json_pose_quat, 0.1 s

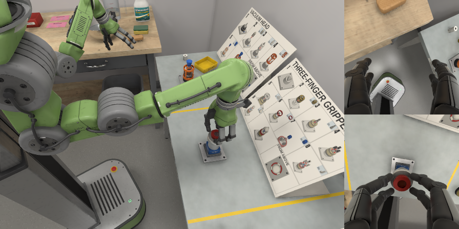R 500 -355 128, 0 0 -100, -24 -97 0, 34, tips 19 -25 147, 18 25 147, -18 25 147, -18 -25 146. L 458 353 138, 35 -3 -94, 59 -77 25, 126, tips 18 74 147, 18 -74 147, -18 -74 147, -18 74 147. Base. Camera 152 -595 690, 36 54 -76, 83 -56 0
{"right": {"position": [0.500, -0.355, 0.128], "rotation": [0.001, 0.993, -0.119, -0.002], "gripper": 0.034, "thumb": [0.019, -0.025, 0.147], "index": [0.018, 0.025, 0.147], "middle": [-0.018, 0.025, 0.147], "ring": [-0.018, -0.025, 0.146]}, "left": {"position": [0.458, 0.353, 0.138], "rotation": [0.074, 0.926, 0.334, 0.162], "gripper": 0.126, "thumb": [0.018, 0.074, 0.147], "index": [0.018, -0.074, 0.147], "middle": [-0.018, -0.074, 0.147], "ring": [-0.018, 0.074, 0.147]}, "base": [0.000, 0.000, 0.000]}

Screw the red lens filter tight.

{"right": {"position": [0.500, -0.355, 0.129], "rotation": [0.001, 0.993, -0.122, -0.002], "gripper": 0.031, "thumb": [0.018, -0.022, 0.147], "index": [0.018, 0.022, 0.147], "middle": [-0.018, 0.022, 0.147], "ring": [-0.018, -0.023, 0.147]}}
